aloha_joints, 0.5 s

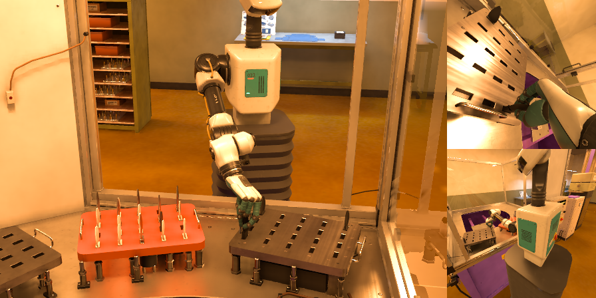R joints 49 -7 63 11 -73 -48, 689 -134 140, 23 -18 -96, 69 72 4, 2, tips 15 37 124, 24 53 126, 6 55 125, -10 42 56, -22 42 51. Torso joints 460. Base. Camera 2047 -349 879, -93 10 -35, 11 99 0
[0.861, -0.115, 1.102, 0.193, -1.280, -0.834, 0.02, 0.015, 0.037, 0.124, 0.024, 0.053, 0.126, 0.006, 0.055, 0.125, -0.010, 0.042, 0.056, -0.022, 0.042, 0.051, 0.460, 0.000, 0.000, 0.000]

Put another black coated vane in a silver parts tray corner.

[0.856, -0.113, 1.094, 0.195, -1.266, -0.838, 0.00, 0.017, 0.051, 0.119, 0.022, 0.046, 0.123, 0.006, 0.050, 0.123, -0.010, 0.042, 0.056, -0.021, 0.041, 0.051, 0.460, 0.000, 0.000, 0.000]
